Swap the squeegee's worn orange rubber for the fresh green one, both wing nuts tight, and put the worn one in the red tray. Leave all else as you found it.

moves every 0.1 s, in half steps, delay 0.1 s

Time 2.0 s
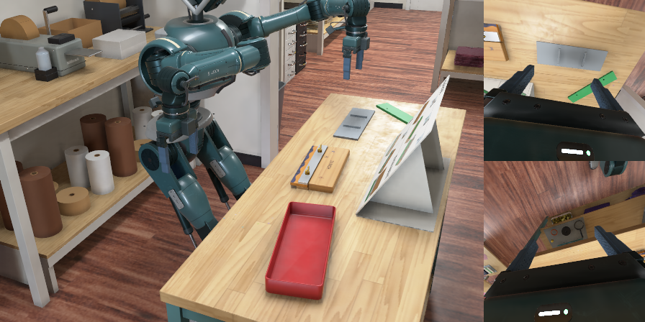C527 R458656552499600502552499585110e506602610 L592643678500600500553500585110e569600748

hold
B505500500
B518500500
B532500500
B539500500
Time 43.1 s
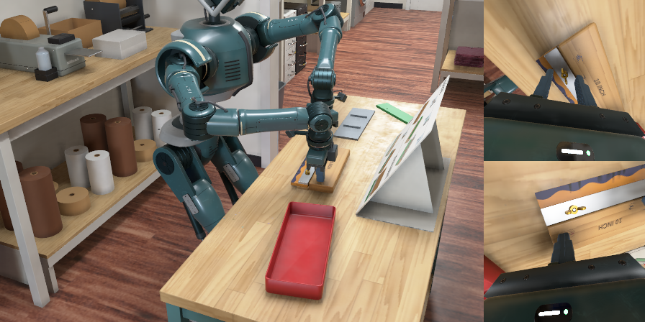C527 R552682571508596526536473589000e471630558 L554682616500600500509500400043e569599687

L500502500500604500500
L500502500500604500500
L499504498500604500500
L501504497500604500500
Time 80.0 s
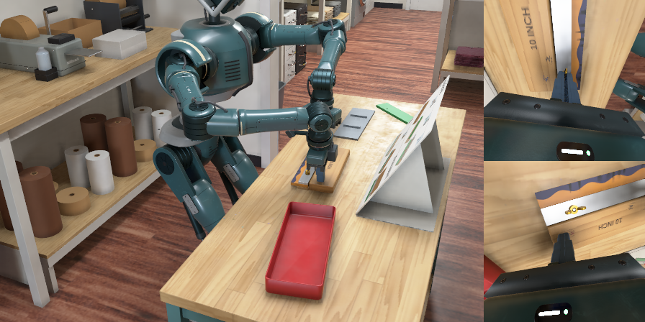C527 R552682571508596526536473589000e471630558 L556682620500600500422500562003e573610689

hold
L499502498501492502500
L500502500501456502500
L500500500500418500500
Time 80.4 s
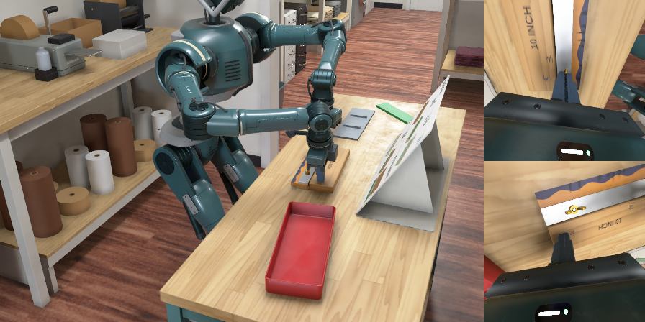C527 R552682571508596526536473589000e471630558 L556682620499600500410499543003e573610689

L500500500500400500500e497486497
L501500497500396500500
L501498497500396500500
L502498499500396500500
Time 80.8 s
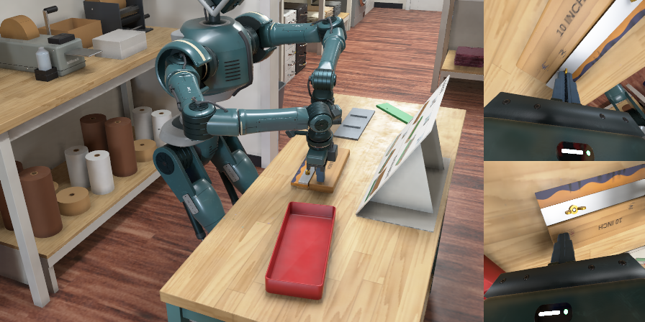C527 R552682571508596526536473589000e471629558 L554681619499600500406499467003e572607689

L502498499500396500500
L502500499500396500500e492478497
L501500497500396500500
L501500497502396499500
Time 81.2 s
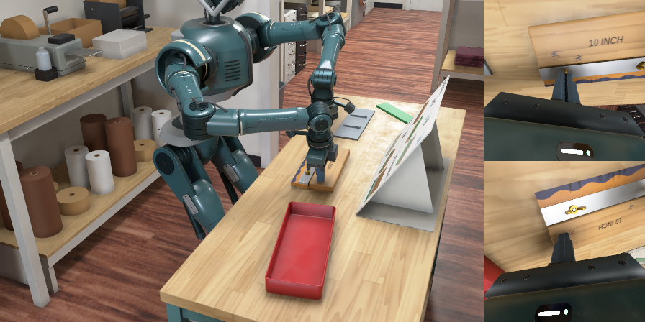C527 R552682571508596526536473589000e471630558 L554681617499600500448499415003e571603688

L502500499502396499500
L502498499499396498500
L502498499499396498500
L500500500500396500500
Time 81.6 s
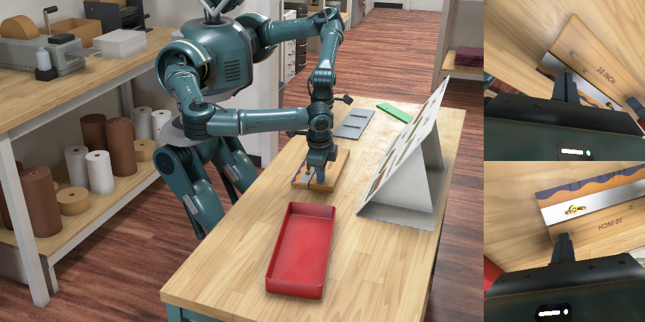C527 R552682571508596526536473589000e471630558 L555681616500600499524499403003e569600688

L500500500500396500500
L501500502500402500500
L501500502501440502500
L503500501503478501500
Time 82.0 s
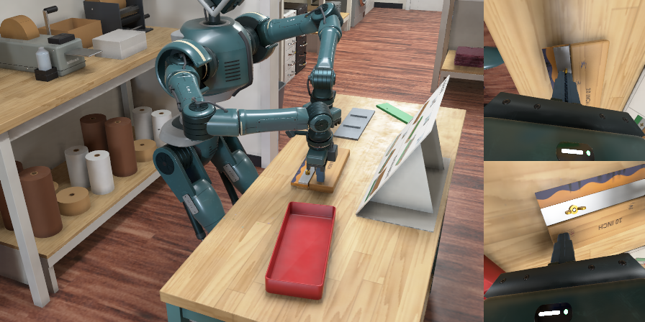C527 R552682571508596526536473589000e471630558 L556681615500600499578500438003e568597687

L503500501502496499500
hold
L500500500500502500540
hold
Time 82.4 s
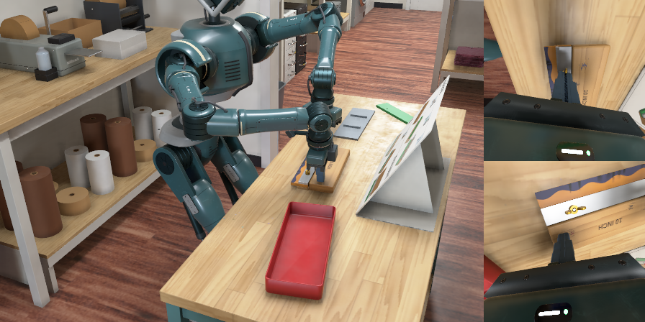C527 R552682571508596526536473589000e471630558 L556681615500600499579499438006e568596687

hold
hold
hold
hold
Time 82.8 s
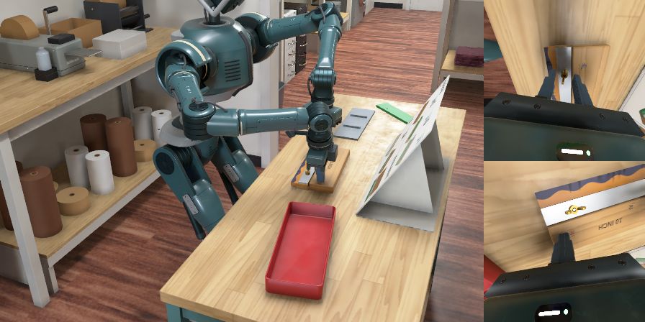C527 R552682571508596526536473589000e471630558 L556681615500600499579500438043e568597687

hold
hold
L500502500500506500500
L500502500500544500500
L502502499500582500500
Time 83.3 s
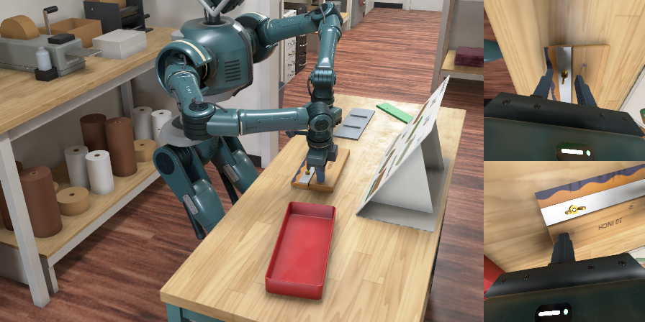C527 R552682571508596526536473589000e471630558 L556681615500600499575500434043e568597687

L502502499500600500500
L502500499500604500500
L502500499500604500500
L500502500500604500500
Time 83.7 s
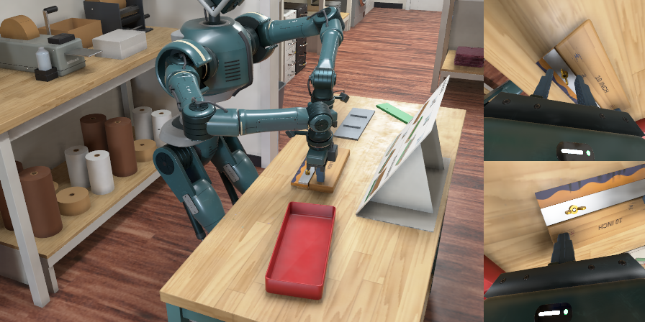C527 R552682571508596526536473589000e471630558 L555681616500600500500500400043e570602688

L499502498500604500500
L500502500499604498500
L499500498499604498500
L500500500500604500500
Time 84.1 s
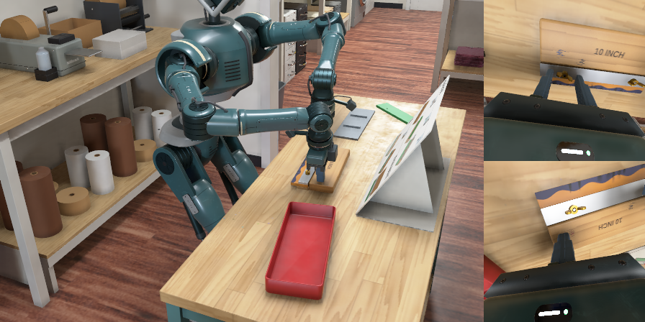C527 R552682571508596526536473589000e471630558 L554681618500600500429500430043e572605689

L499502498500604500500
L501502497500604500500e502510499
L499502498500604500500
L500502500500604500500
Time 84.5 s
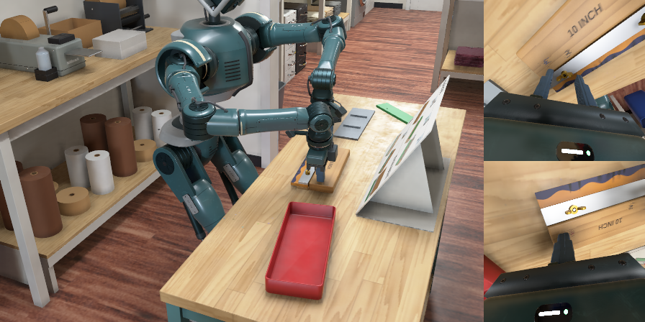C527 R552682571508596526536473589000e471630558 L555681619500600500400500490043e573608689

L503502501500604500500
L500500500500598500500
L500502500500560500500
L500502500500522500500
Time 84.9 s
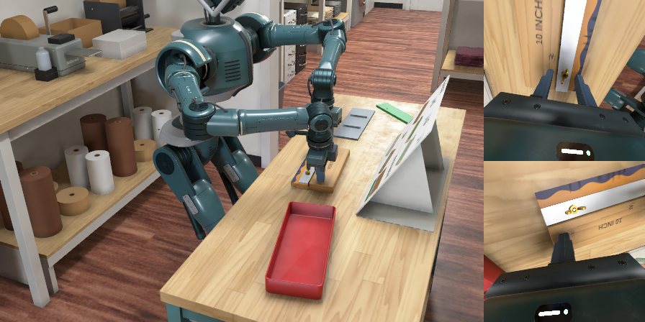C527 R552682571508596526536473589000e471630558 L556682620500600500420500561043e573610690

hold
hold
L501500497500498500460
L501500497500498500460
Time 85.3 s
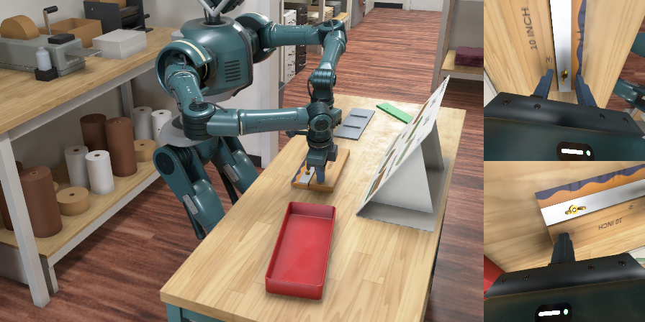C527 R552682571508596526536473589000e471630558 L556682620500600500422500562042e573611690

L500500500500500500463
hold
hold
hold
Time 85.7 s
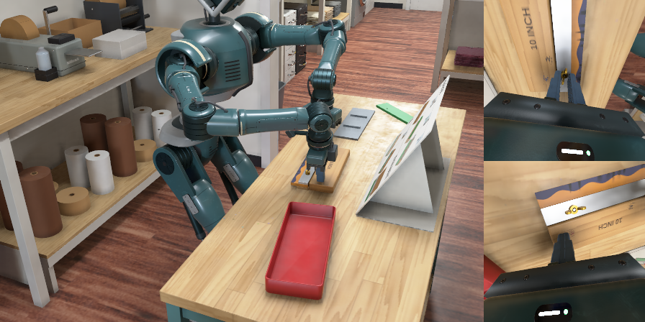C527 R552682571508596526536473589000e471630558 L556682620500600500421500562006e574610690

hold
hold
L500500500500492500500
L502500499500456500500
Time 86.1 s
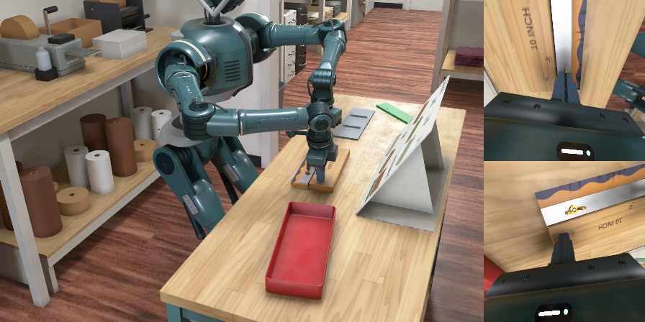C527 R552682571508596526536473589000e471630558 L556681620500600500421500561003e574610690

L501502497500418500500
L499502498501400502500e494482496
L500502500500396500500
L499500498500396500500
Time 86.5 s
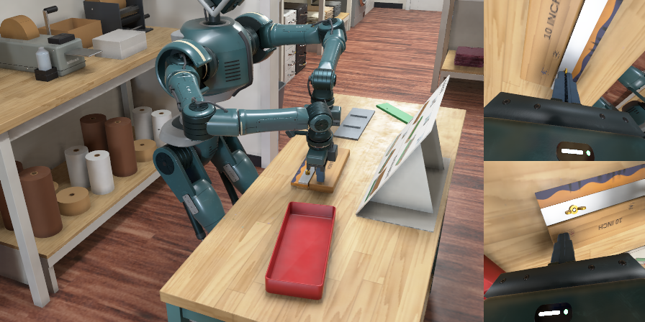C527 R552682571508596526536473589000e471630558 L555682620500600500400500496003e573607689

L499500498500396500500
L499500498500396500500
L499498498500396500500
L499498498500396500500
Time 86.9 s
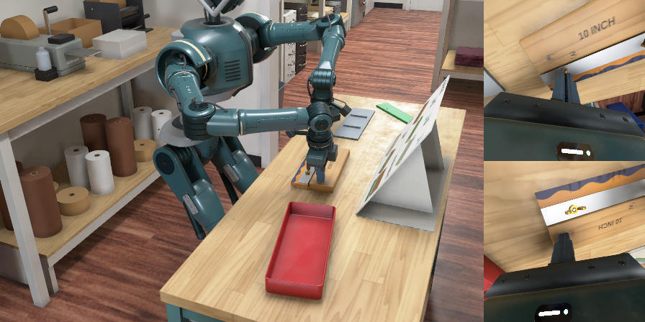C527 R552682571508596526536473589000e471630558 L554681618500600500432500426003e571605689

L501498497500396500500
L502498499500396500500
L502500499500396500500
L500500500500396500500
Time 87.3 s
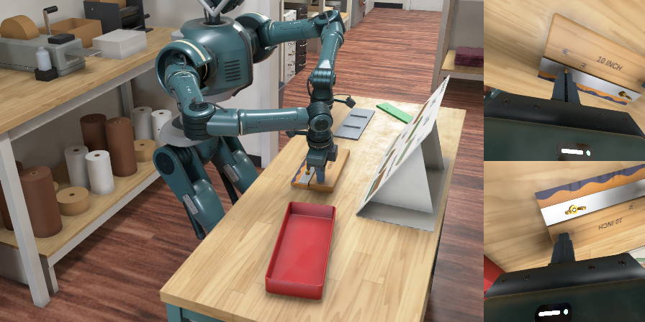C527 R552682571508596526536473589000e471630558 L554681616500600500504500400003e570602688

L502500499500396500500
L500500500501396502500
L500498500500402500500
L502498499500438500500
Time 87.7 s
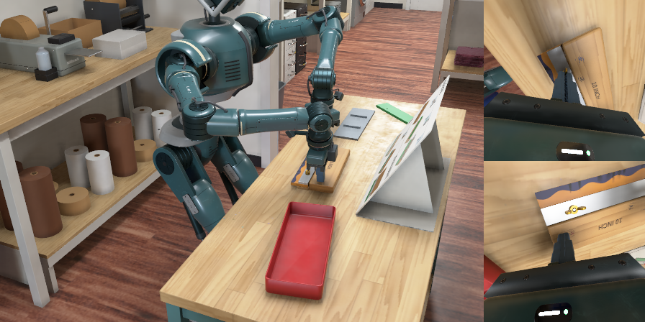C527 R552682571508596526536473589000e471630558 L556681615500600500566500425003e568598687

hold
hold
hold
L500502500500500500540
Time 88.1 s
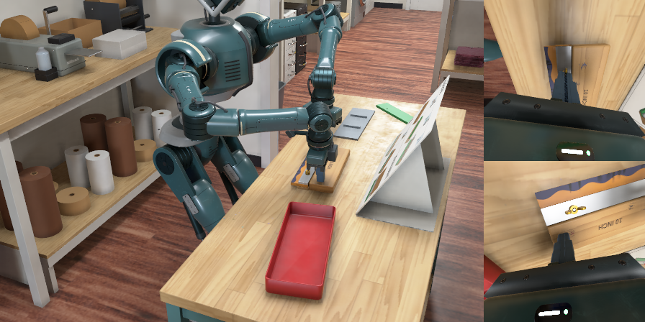C527 R552682571508596526536473589000e471630558 L556681615500600500579500438003e568597687

hold
hold
hold
hold
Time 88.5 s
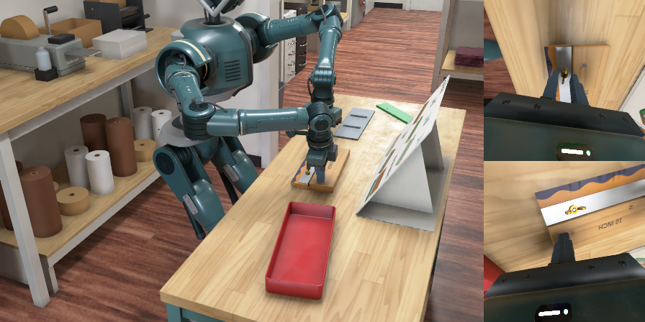C527 R552682571508596526536473589000e471630558 L556681615500600500579500438032e568598687

hold
hold
hold
L499500498500524500500
L499500498500566500500
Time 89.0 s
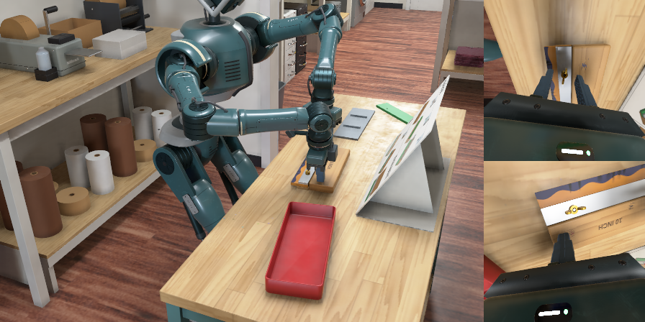C527 R552682571508596526536473589000e471630558 L556681615500600500577500437043e568598687

L500500500500594500500e507514501
L500502500500602500500
L500502500500604500500
L502502499500604500500
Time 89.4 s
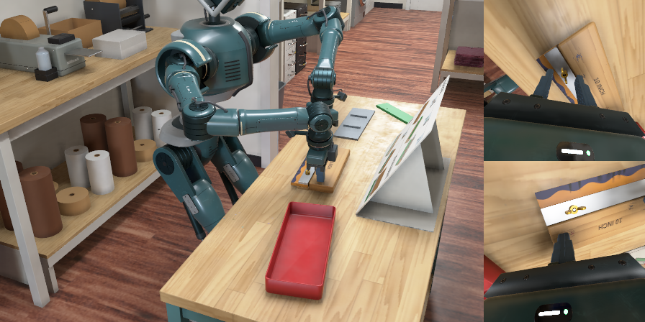C527 R552682571508596526536473589000e471630558 L554681616500600500519500402043e570601688

L500502500500604500500
L500500500500604500500
L500500500500604500500
L502502499500604500500
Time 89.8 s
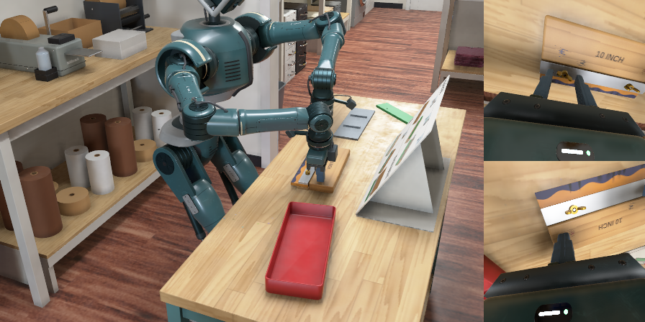C527 R552682571508596526536473589000e471630558 L554681618499600500444500417043e572605689

L502502499500604500500
L500502500500604500500
L500500500500604500500e503508501
L500500500500604500500
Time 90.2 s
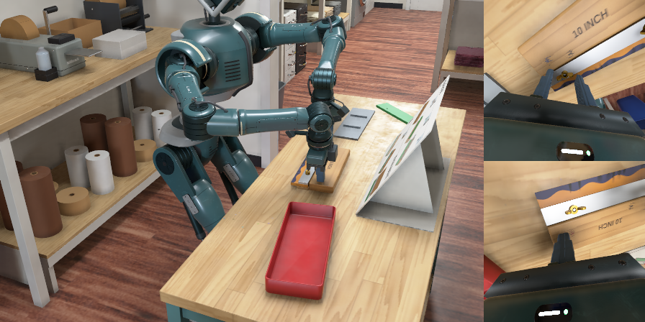C527 R552682571508596526536473589000e471630558 L555681619500600500402500481043e573608689

L501500497500604500500
L501502497500604500500
L499502498500580500500
L500502500500538500500
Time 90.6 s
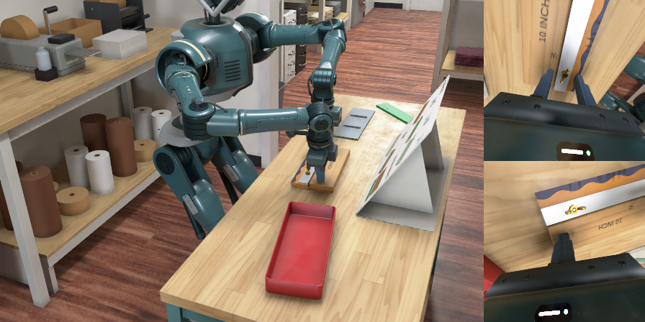C527 R552682571508596526536473589000e471630558 L556681620500600500419500558043e573610689

L500502500500510500500
hold
hold
L500500500500500500460
